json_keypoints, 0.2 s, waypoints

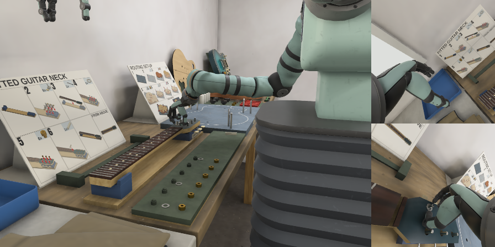R 487 -293 44, 4 -5 -100, 90 -42 5, 15, tips 14 19 91, 15 57 92, 6 37 61. L 501 255 389, 0 0 -100, -100 0 0, 70, tips 12 2 105, 18 -80 105, 3 -81 105. Base. Camera 77 774 329, 32 -92 -24, -94 -33 0
{"right": {"points": [482.7, -286.6, 163.9, 471.2, -285.3, 43.2, 502.6, -300.0, 45.0], "thumb": [13.7, 19.4, 91.2], "index": [14.5, 56.7, 91.9], "middle": [5.6, 36.7, 61.4]}, "left": {"points": [500.5, 254.7, 509.0, 456.1, 254.7, 388.8, 545.9, 254.4, 389.2], "thumb": [12.2, 2.0, 104.7], "index": [17.5, -80.2, 105.3], "middle": [3.4, -80.6, 105.4]}, "base": [0.0, 0.0, 0.000]}

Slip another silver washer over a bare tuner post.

{"right": {"points": [482.7, -286.5, 163.8, 472.0, -285.6, 43.2, 501.9, -299.6, 45.0], "thumb": [14.8, 21.5, 90.4], "index": [14.5, 57.4, 91.9], "middle": [5.6, 36.8, 61.8]}, "left": {"points": [500.7, 254.7, 508.9, 456.3, 254.6, 388.7, 546.1, 254.4, 389.1], "thumb": [12.3, 2.0, 104.8], "index": [17.5, -80.3, 105.3], "middle": [3.4, -80.8, 105.4]}, "base": [0.1, 0.1, 0.000]}
